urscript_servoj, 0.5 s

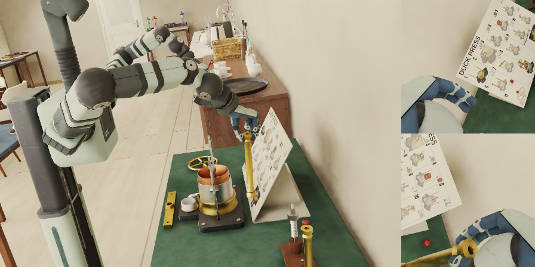R joints 135 43 49 94 43 -17 -61, 574 -216 352, 1 0 -100, 87 49 1, 13, tips 13 27 104, 20 52 105, 5 54 105, -8 36 47. L joints 167 73 38 107 69 -20 -80, 448 369 382, 0 0 -100, -91 42 0, 39, tips 12 -14 104, 20 -65 106, 5 -65 105, -9 -34 56. Torso joints 728. Base. Camera 518 -1234 759, -6 94 -34, 99 1 -15
servoj([2.3636, 0.7475, 0.8600, 1.6432, 0.7509, -0.2914, -1.0712]) # right
rq_move(214) # right
set_thumb([0.013, 0.027, 0.104]) # right
set_index([0.020, 0.052, 0.105]) # right
set_middle([0.005, 0.054, 0.105]) # right
set_ring([-0.008, 0.036, 0.047]) # right
servoj([2.9130, 1.2822, 0.6646, 1.8619, 1.2082, -0.3556, -1.3911]) # left
rq_move(133) # left
set_thumb([0.012, -0.014, 0.104]) # left
set_index([0.020, -0.065, 0.106]) # left
set_middle([0.005, -0.065, 0.105]) # left
set_ring([-0.009, -0.034, 0.056]) # left
set_torso([0.728])
set_base([0.000, 0.000, 0.0000])

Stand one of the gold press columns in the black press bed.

servoj([2.4695, 0.6116, 1.0325, 1.8377, 0.8592, -0.2198, -0.7534]) # right
rq_move(255) # right
set_thumb([0.013, 0.038, 0.101]) # right
set_index([0.019, 0.047, 0.104]) # right
set_middle([0.005, 0.047, 0.102]) # right
set_ring([-0.008, 0.035, 0.047]) # right
servoj([2.9140, 1.2847, 0.6642, 1.8625, 1.2090, -0.3544, -1.3925]) # left
set_thumb([0.013, -0.014, 0.104]) # left
set_base([0.000, 0.000, 0.0002])
